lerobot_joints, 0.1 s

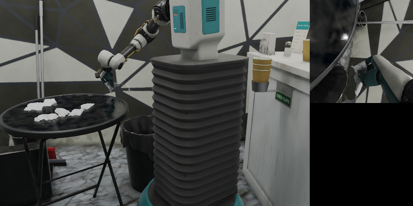R joints -33 65 116 25 -102 82, 181 -541 748, -63 -9 -77, 33 -93 -17, 0, tips 21 54 116, 23 67 124, 5 36 119, -10 43 56, -22 42 51. Torso joints 283. Base. Camera 807 979 1119, -50 -82 -29, -85 52 -1
{"j1.pos": -32.7, "j2.pos": 64.7, "j3.pos": 116.1, "j4.pos": 24.9, "j5.pos": -102.4, "j6.pos": 82.5, "grip.pos": 0, "thumb_x.pos": 21.0, "thumb_y.pos": 53.8, "thumb_z.pos": 116.4, "index_x.pos": 22.5, "index_y.pos": 66.9, "index_z.pos": 123.8, "middle_x.pos": 4.9, "middle_y.pos": 35.9, "middle_z.pos": 119.0, "ring_x.pos": -10.0, "ring_y.pos": 43.1, "ring_z.pos": 55.9, "little_x.pos": -21.9, "little_y.pos": 42.0, "little_z.pos": 51.2, "t1.pos": 283.0, "forward.pos": 0.0, "left.pos": 0.0, "turn_left.pos": 0.0}

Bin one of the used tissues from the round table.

{"j1.pos": -38.6, "j2.pos": 64.0, "j3.pos": 115.1, "j4.pos": 27.3, "j5.pos": -99.2, "j6.pos": 90.0, "grip.pos": 0, "thumb_x.pos": 18.3, "thumb_y.pos": 58.0, "thumb_z.pos": 114.2, "index_x.pos": 21.9, "index_y.pos": 64.8, "index_z.pos": 122.6, "middle_x.pos": 4.4, "middle_y.pos": 33.8, "middle_z.pos": 117.1, "ring_x.pos": -10.3, "ring_y.pos": 42.6, "ring_z.pos": 56.2, "little_x.pos": -21.3, "little_y.pos": 41.1, "little_z.pos": 51.8, "t1.pos": 282.9, "forward.pos": 0.0, "left.pos": 0.0, "turn_left.pos": 0.0}
